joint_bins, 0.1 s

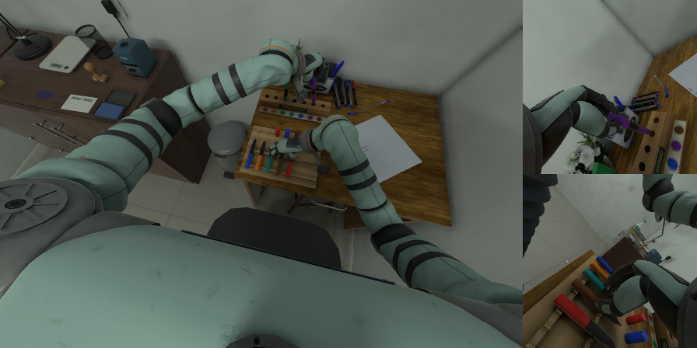R joints 28 13 -30 106 83 -96 -12, 382 24 54, 0 15 -99, 2 99 15, 24, tips 13 21 104, 18 58 105, 3 57 105. L joints 61 28 -47 93 45 -62 49, 599 -25 177, 32 -20 -93, -75 55 -37, 11, tips 13 -27 105, 20 -51 105, 6 -50 105. Torso joints 230. Base. Camera 126 15 577, 33 11 -94, 22 -97 -3

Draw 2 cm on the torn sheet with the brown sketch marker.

128 128 128 128 128 128 128 75 128 128 128 128 128 128 128 128 128 128 128 128 128 128 128 128 0 128 128 128 128 128 128 128 128 128 128 128 128 128
